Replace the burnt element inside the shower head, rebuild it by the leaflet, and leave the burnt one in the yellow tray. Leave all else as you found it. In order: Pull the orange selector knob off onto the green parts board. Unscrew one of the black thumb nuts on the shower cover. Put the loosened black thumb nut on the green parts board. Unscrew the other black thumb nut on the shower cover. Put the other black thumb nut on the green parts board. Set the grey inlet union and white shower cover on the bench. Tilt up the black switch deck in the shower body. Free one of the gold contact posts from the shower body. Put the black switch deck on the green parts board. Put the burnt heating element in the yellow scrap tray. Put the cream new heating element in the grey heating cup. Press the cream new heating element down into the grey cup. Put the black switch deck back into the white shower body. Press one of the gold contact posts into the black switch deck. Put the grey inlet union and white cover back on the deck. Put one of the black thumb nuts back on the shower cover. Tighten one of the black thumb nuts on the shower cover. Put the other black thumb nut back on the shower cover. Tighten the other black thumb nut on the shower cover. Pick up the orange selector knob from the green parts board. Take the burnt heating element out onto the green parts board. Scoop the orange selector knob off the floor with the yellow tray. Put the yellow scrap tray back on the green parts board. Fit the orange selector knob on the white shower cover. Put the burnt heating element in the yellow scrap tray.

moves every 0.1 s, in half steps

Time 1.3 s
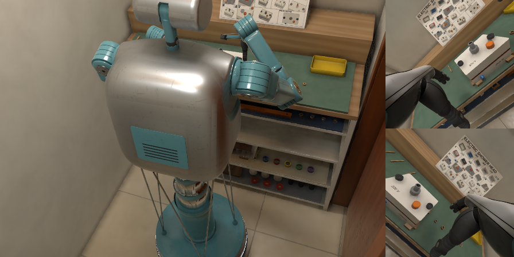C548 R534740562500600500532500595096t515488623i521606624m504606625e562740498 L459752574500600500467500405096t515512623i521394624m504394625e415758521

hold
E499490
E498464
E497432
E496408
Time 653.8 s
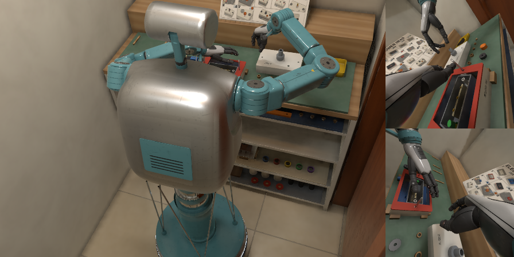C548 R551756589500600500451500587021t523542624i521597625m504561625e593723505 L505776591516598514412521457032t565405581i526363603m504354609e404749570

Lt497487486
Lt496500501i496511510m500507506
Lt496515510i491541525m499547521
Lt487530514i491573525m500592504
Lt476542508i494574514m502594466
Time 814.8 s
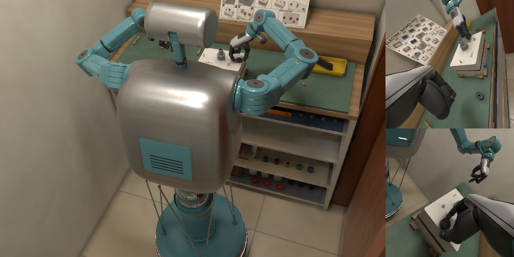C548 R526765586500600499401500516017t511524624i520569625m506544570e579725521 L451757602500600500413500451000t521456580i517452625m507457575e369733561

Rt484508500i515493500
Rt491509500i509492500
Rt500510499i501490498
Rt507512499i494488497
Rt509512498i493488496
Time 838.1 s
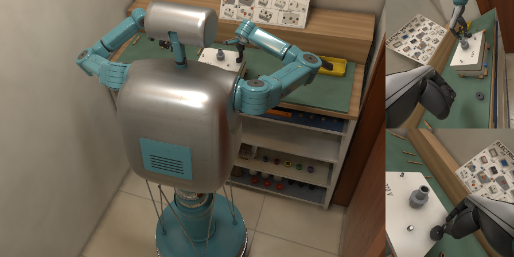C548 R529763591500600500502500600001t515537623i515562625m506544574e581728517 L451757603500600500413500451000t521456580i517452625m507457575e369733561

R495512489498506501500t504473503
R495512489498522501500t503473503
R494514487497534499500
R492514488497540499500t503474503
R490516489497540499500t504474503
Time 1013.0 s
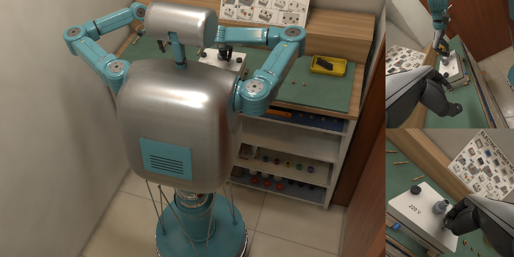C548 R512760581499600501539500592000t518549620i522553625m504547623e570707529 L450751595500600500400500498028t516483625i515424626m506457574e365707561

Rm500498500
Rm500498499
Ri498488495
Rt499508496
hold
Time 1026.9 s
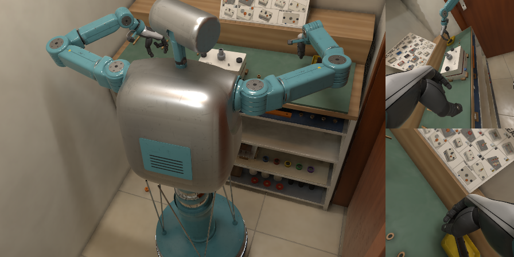C548 R597770590500600499512501599004t515537624i521556625m504557625e599713493 L438747585500600499405500469028t516483625i515424626m506457574e352707546

R529534536501530499500 L500500503500476500500
R522546529501526499500 L500500503500476500500
R517556520500520500500 L500500503500478500500
R513556513500514500500 L500500503501482501500
R513546510501510499500 L500500503501486501500
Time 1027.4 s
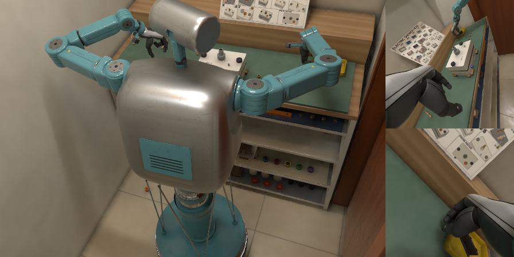C548 R602783596500600499531501595004t515537624i521556625m504557625e595719501 L438747586500600500413500451028t516483625i515424626m506457574e351707546

R507526504501506499500 L500500503500492500500
hold
R500500500
hold
hold
R500504500
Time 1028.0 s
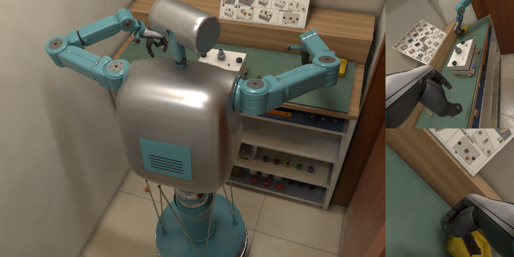C548 R602785596500600500532500595004t515537624i521556625m504557625e594720502 L438747586500600499414500449028t516483625i515424626m506457574e351707546

R500508500
R499510501
R499512501
R500514500
R500516500
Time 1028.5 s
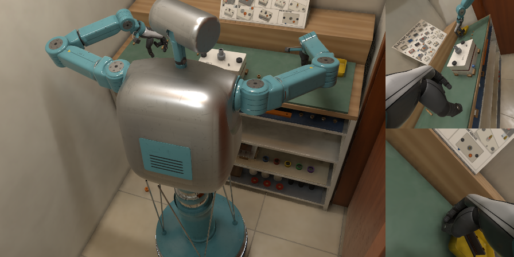C548 R602788596500600500532500595004t515537624i521556625m504557625e594722503 L438747586500600499414500449028t516483625i515424626m506457574e351707546

R500514500
R499510501
hold
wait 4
R501500499
R503500500
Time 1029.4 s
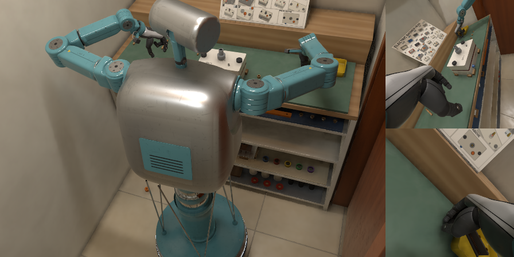C548 R602790596500600500532500595004t515537624i521556625m504557625e593723503 L438747586500600499414500449028t516483625i515424626m506457574e351707546

R504502499
R504502499
R507502499
R507500499
R506500497
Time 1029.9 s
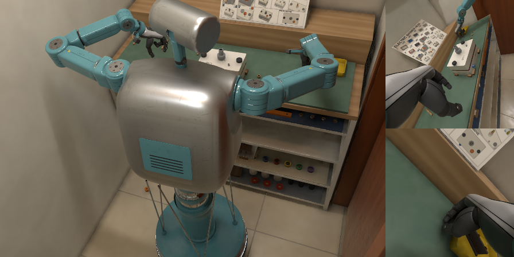C548 R603790596500600500532500595004t515537624i521556625m504557625e593723503 L438747586500600499414500449028t516483625i515424626m506457574e351707546

R506500497
R506500497
R507500499
R507500499
R506500497
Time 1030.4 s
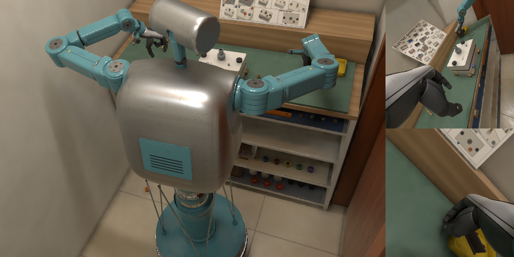C548 R605790596500600500532500595004t515537624i521556625m504557625e594723502 L438747586500600499414500449028t516483625i515424626m506457574e351707546

R506500497
R506500497
R507500499
R507500499
R504500499
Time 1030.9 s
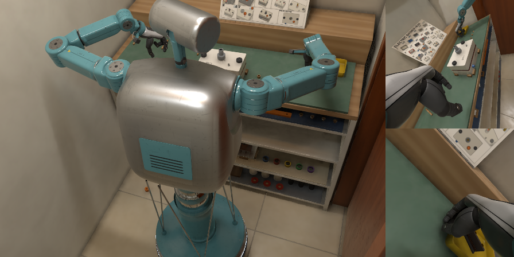C548 R607790595500600500532500595004t515537624i521556625m504557625e594723502 L438747586500600499414500449028t516483625i515424626m506457574e351707546

R504500499
R504500499
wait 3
Rm500499500
hold
hold
R493494501t500494500i500506500m500506500
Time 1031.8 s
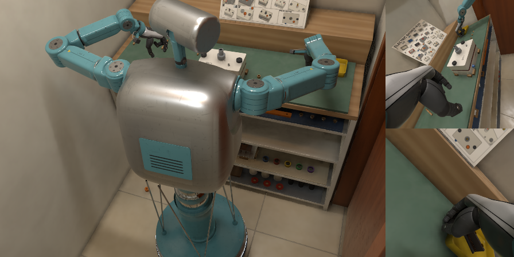C548 R607790595500600500532500595003t515537624i521556625m504556625e594723502 L438747586500600499414500449028t516483625i515424626m506457574e351707546

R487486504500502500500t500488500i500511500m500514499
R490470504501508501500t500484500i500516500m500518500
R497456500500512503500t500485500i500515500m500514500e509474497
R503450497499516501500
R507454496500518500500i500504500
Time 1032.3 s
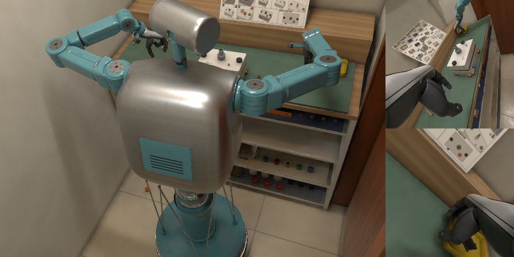C548 R606782595499600499540501592039t515520624i521574625m504575625e595719501 L438747586500600499414500449028t516483625i515424626m506457574e351708546

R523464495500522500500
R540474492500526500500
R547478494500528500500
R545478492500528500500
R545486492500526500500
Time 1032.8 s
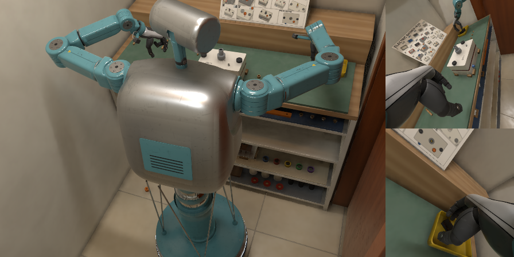C548 R615774593499600500559501581042t515518624i521575625m504575625e596716501 L438747586500600499414500449028t516483625i515424626m506457574e351708546

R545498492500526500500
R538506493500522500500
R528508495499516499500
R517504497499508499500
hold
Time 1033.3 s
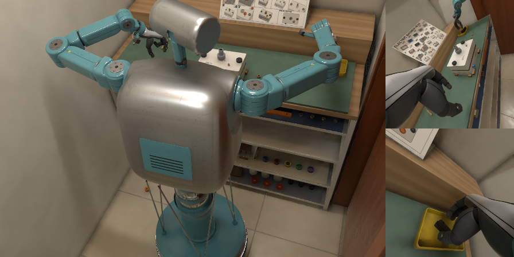C548 R624775592499600500572501570042t515518624i521575625m504575625e594716503 L438747586500600499414500449028t516483625i515424626m506457574e351708546

hold
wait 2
R507502496500502500500
R517504495500504500500
R527506490500506500500
R531506489
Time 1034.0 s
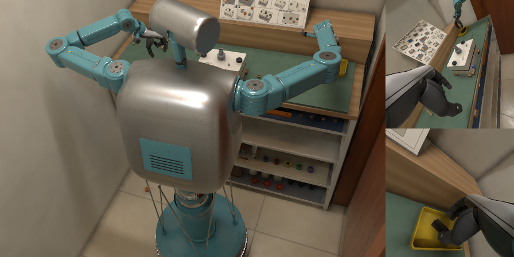C548 R627775591499600500573501568042t515518624i521575625m504575625e594717503 L438747586500600499414500449028t516483625i515424626m506457574e351708546

R534508489501504499500e500498500
R531512489501506499500
R523514492
R514518495
R507512499
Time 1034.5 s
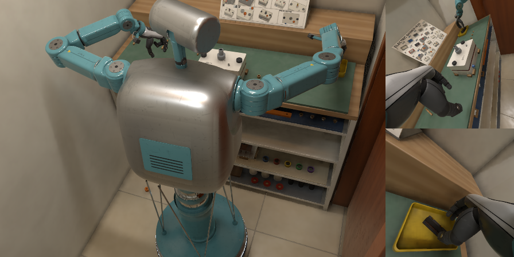C548 R634778589500600500576500566042t515518624i521575625m504575625e594718503 L438747586500600499414500449028t516483625i515424626m506457574e351708546

hold
hold
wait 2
R500502500t500506500i500496500m500495500
R499506499
R499510499t500506500i500496500m500495500
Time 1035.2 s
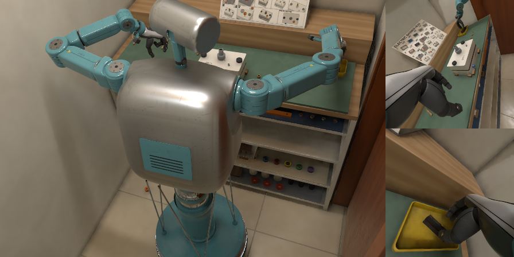C548 R634780588500600500576500565033t515523624i521572625m504571625e594718503 L438747586500600499414500449028t516483625i515424626m506457574e351708546

R497510500500502500500t500501500i500499500m500499500
R497510500t500505499i500497500m500499500
R499512501500502500500t500501500i500498500m500498500
R499512501t500504499i500498500
R499512501500502500500t501511498i500493499m500495499
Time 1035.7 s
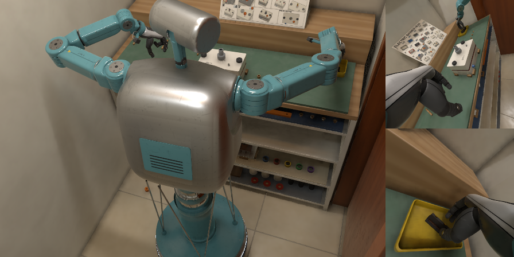C548 R633783589500600500577500564027t515527624i521569625m504568625e593720504 L438747586500600499414500449028t516483625i515424626m506457574e351708546

R499512501t500502500i500499500m500499500
R500512503499502501500t500497501m500501500
R500512503
R499512501500502500500
R499510499
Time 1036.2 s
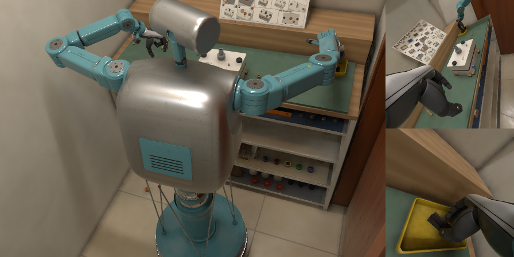C548 R633786589499600500578501563027t515526624i521568625m504569625e592721505 L438747586500600499414500449028t516483625i515424626m506457574e351708546

R499508499
hold
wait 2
Rt500504500i500497500m500497500
Rt500505500i500496500m500495500
Rt500505500
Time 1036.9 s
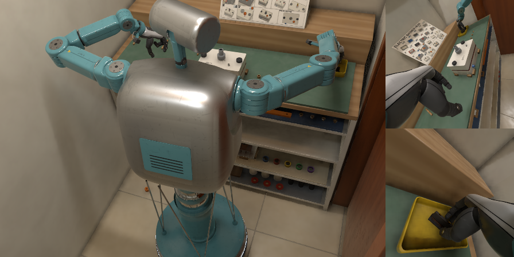C548 R633787589499600500578500563022t515528624i521566625m504566625e592722505 L438747586500600499414500449028t516483625i515424626m506457574e351708546

Rt500505500i500496500m500495500
Rt500504500i500496500m500495500
Rt500504500i500496500m500495500
Rt500504500i500496500m500495500
Rt499505500i500496500m500495500
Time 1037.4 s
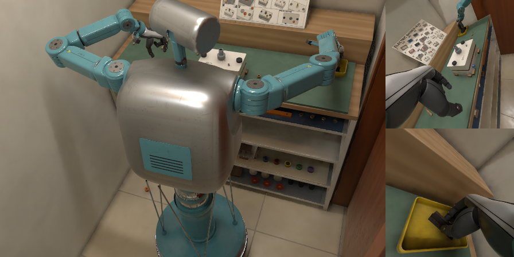C548 R633786589499600500578500563010t516534625i521560625m504560625e592722505 L438747586500600499414500449028t516483625i515424626m506457574e351708546

R500500500t499505500i500496500m500495500
Rt500505500i500496500m500495500
Rt500501499i500495500m500500499
Ri500495500
Rt500503499i500498500m500497499
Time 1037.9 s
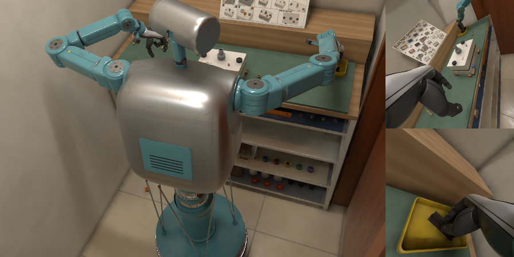C548 R633786589500600500578500563005t515536625i521555626m504558625e592721505 L438747586500600499414500449028t516483625i515424626m506457574e351708546

Rt500509498i500498498m500496499
Rt501514497i500496498m500495499
Rt501516495i499493497m501494498
Rm501493497
hold
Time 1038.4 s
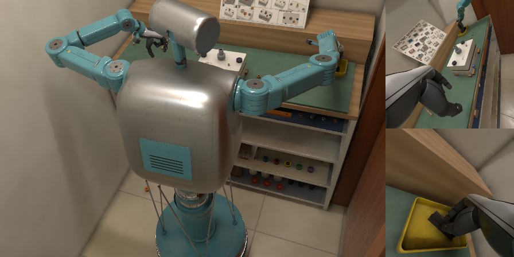C548 R633786589500600500578500563004t515538625i521556626m504558627e592721505 L438747586500600499414500449028t516483625i515424626m506457574e351708546

Rm500493497
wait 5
R500500500
R500496500
R501490499
R501482499
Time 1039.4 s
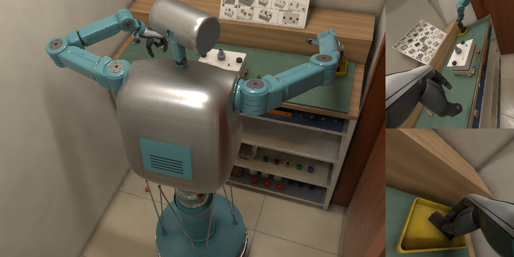C548 R633785589499600500578500563003t515538625i521556626m504558627e593721505 L438747586500600499414500449028t516483625i515424626m506457574e351708546

R500478500
R499478501
R499478501
R499480501
R496480501
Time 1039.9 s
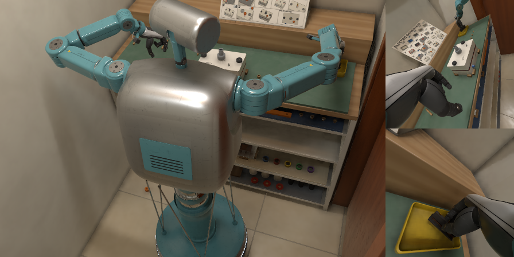C548 R633779589499600500578500563003t515538625i521556626m504558627e594719504 L438747586500600499414500449028t516483625i515424626m506457574e351708546

R496482501
R497484500
R500488500
R500492500
hold
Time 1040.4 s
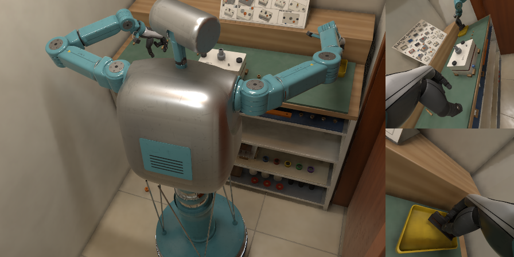C548 R632776589499600500578500563003t515538625i521556626m504558627e594717503 L438747586500600499414500449028t516483625i515424626m506457574e351708546

hold
hold
R483502503
R465502507
R449502511e500492503
R440500516
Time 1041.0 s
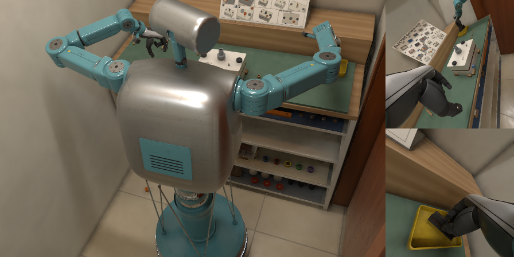C548 R626777590500600500578500563003t515538625i521556626m504558627e594717503 L438747586500600499414500449028t516483625i515424626m506457574e351707546

R433498517
R432498516
R433498515
R435502516
R432506516
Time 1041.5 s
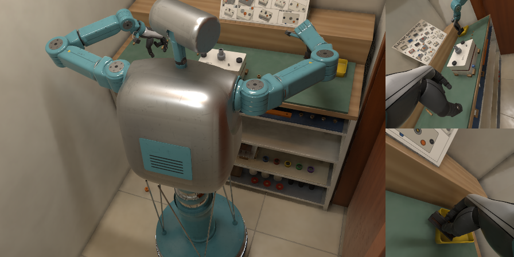C548 R609776594500600500578500563003t515538625i521555626m504558627e593716506 L438747586500600499414500449028t516483625i515424626m506457574e351707546

R433512515e487498521
R440520513
R450528512
R463534508
R477534502
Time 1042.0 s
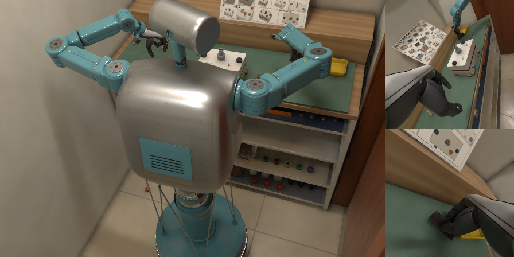C548 R595782597500600500578500563003t515538625i521555625m504558627e589718511 L438747586500600499414500449028t516483625i515424626m506457574e351707546

R489522500
hold
hold
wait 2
R500502500
R501504501
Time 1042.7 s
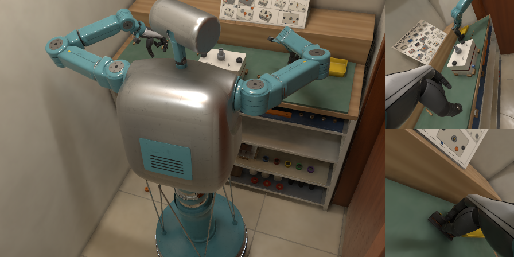C548 R593785597499600500578500563003t515538625i521555625m504558627e588720511 L438747586500600499414500449028t516483625i515424626m506457574e351707546

R500506503
R501506501
R500504500
R501504499
R500506500
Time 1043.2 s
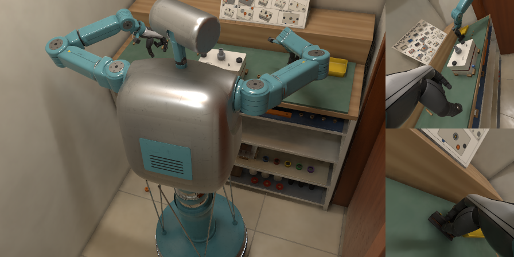C548 R593786598499600500578501563003t515538625i521555625m504558627e588720512 L438747586500600499414500449028t516483625i515424626m506457574e351707546

R500506500
R500506500
R500506500
R500500500
hold
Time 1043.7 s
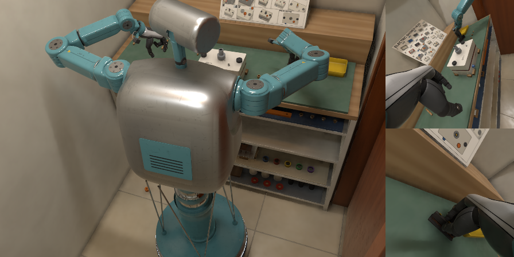C548 R593787598499600500578500563003t515538625i521555625m504558627e588721512 L438747586500600499414500449028t516483625i515424626m506457574e351707546

hold
hold
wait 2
Rt501512496i500494497m500494497
Rt500505499i500497499m500497499
Rt500499500i500501500m500501500
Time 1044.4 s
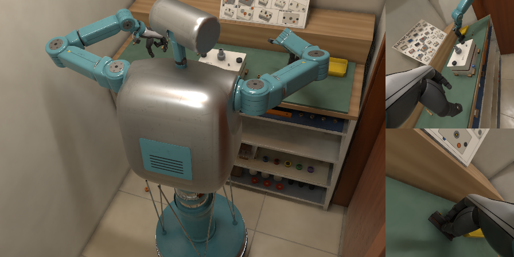C548 R593787598499600500578500563003t515538625i521555625m504558627e588721512 L438747586500600499414500449028t516483625i515424626m506457574e351707546

Ri500501500
Rt500498500i500502500m500503500
Rt500498500i500502500m500503500
Rt500495500i500504500m500505500
Rt500490499i500509500m500508499
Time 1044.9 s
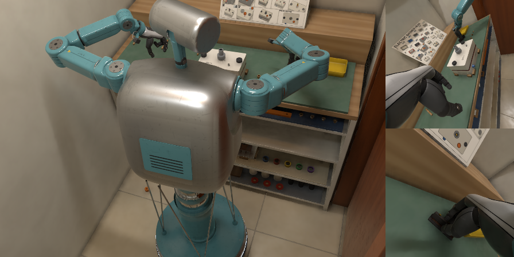C548 R593787598499600500578500563012t515534625i521559625m504562627e588721512 L438747586500600499414500449028t516483625i515424626m506457574e351707546

Rt500489499i500511500m500509499
hold
Rm500503500
hold
hold
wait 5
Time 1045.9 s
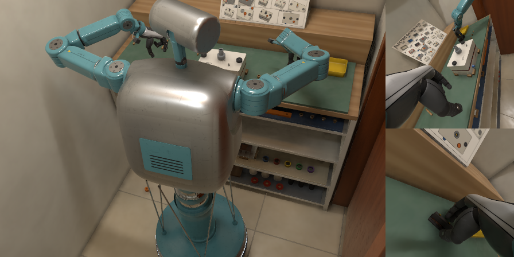C548 R593787598499600500578500563030t515524624i521569625m504570626e588721512 L438747586500600499414500449028t516483625i515424626m506457574e351707546

R500486500
R503472500
R513460496500496500500
R524462490500492500500
R537472481500486500500
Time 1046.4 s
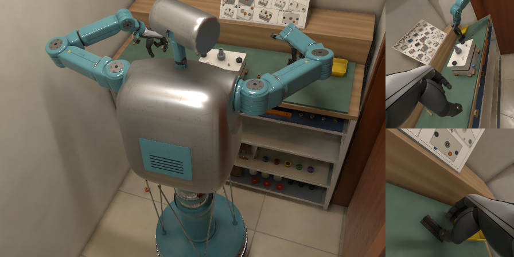C548 R597779597500600500575500566030t515524624i521569625m504570626e590718509 L438747586500600499414500449028t516483625i515424626m506457574e351707546

R548484472500480500500
R554490470500478500500
R557492470500478500500
R557498470500476500500
R557504470500474500500e519494459
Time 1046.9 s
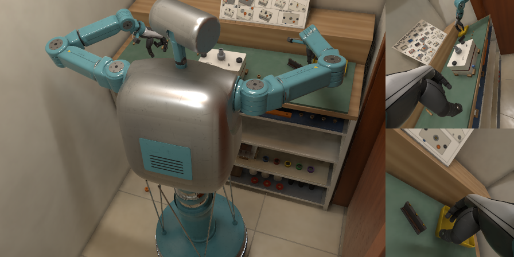C548 R611777589500600500560500580030t515524624i521569625m504570626e597717498 L438747586500600499414500449028t516483625i515424626m506457574e351707546

R556508468500472500500
R554508470500472500500
R556510468500474500500
R553508468500476500500
R543512472500482500500
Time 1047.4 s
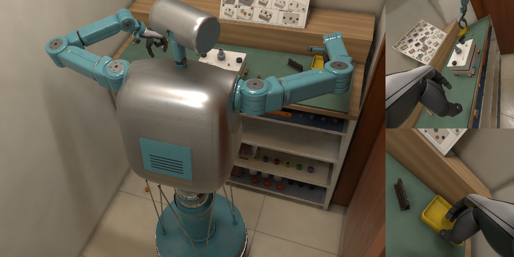C548 R625780581500600500540500592030t515524624i521569625m504570626e600717489 L438747586500600499414500449028t516483625i515424626m506457574e351707546

R530516479500488500500
R516512490
hold
hold
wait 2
R500502500i500499500m501499500
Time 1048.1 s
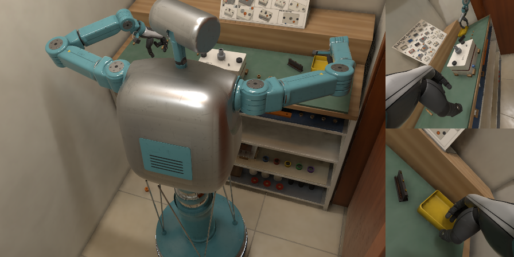C548 R628782579500600500537500593030t515524624i521569625m504570626e601718488 L438747586500600499414500449028t516483625i515424626m506457574e351707546

R500506500t501504499i500497499m501497499
R501510501t500501501i500498500
R500510500t500501500m500499499
R500512500t501504500i500497500m500498500
R499512499t500501500i501500500m500501500
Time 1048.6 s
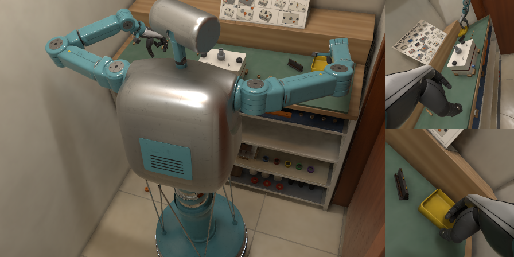C548 R628784579500600500537500593024t515527624i521566625m504567625e600719488 L438747586500600499414500449028t516483625i515424626m506457574e351707546

R500512500500498500500t500504499i500498499m500499500
R500512500t500499500i500501500
R500512500t500503500i500498500
R500512500t501506499i500495500m500498500
R500512500t501510497i500493498m500497499
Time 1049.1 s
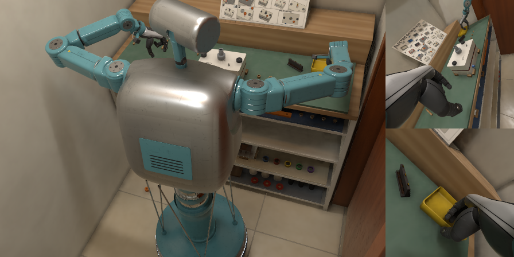C548 R628787579500600500536500593017t516532623i521563625m504566625e600721489 L438747586500600499414500449028t516483625i515424626m506457574e351707546

R499514501t500497501i500502501m500500501
R499512501i500505501
R499510501
hold
hold
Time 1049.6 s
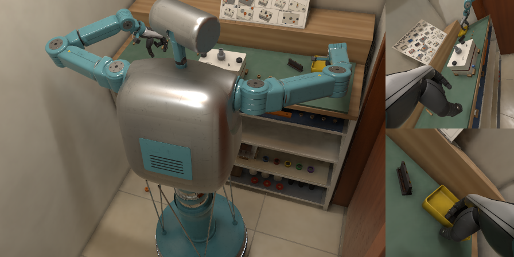C548 R627790579500600500536500593023t515527625i521566626m504566626e600722490 L438747586500600499414500449028t516483625i515424626m506457574e351707546

hold
Rt500507500i500494500m500494500
hold
Ri500494500m500494500
Rt500506500i500494500m500494500
Rt500505500i500494500m500494500
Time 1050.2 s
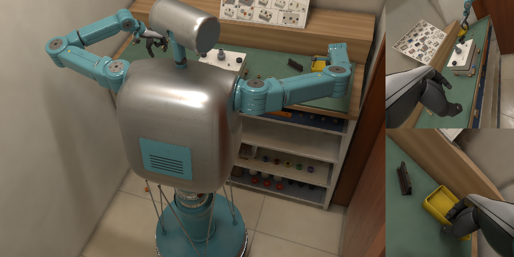C548 R628790579500600500536500593008t515535625i521559626m504558626e600722490 L438747586500600499414500449028t516483625i515424626m506457574e351707546

Rt500505500i500494500m500494500
Ri500493499m500494499
Rt500503499i500497499m500499499
Rt501511496i499494497m500497498
Rt502522490i499488494m500494496
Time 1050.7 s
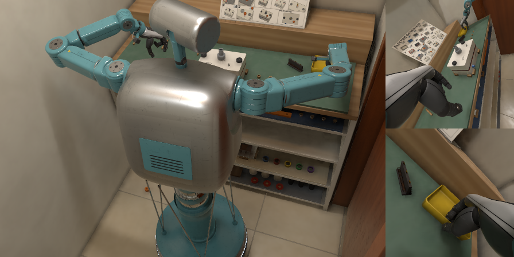C548 R628790579500600500536500593000t516539624i521553625m504554625e600722490 L438747586500600499414500449028t516483625i515424626m506457574e351707546

Rt503528487i499484492m500491495
Rt503526488i499484492
Ri497483492
Ri494485493
Rt502526487
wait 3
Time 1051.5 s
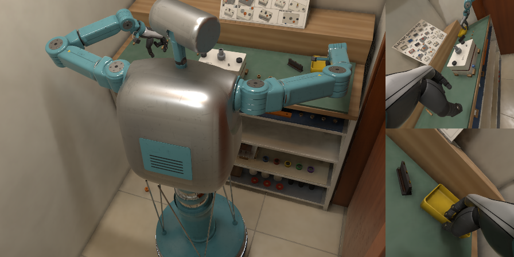C548 R628790579500600500536500593000t517540624i525551625m504553625e600722490 L438747586500600499414500449028t516483625i515424626m506457574e351707546

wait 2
R499494499t502526488i494484492m501491496
R500486497
R501478496
R500472497
R499470496
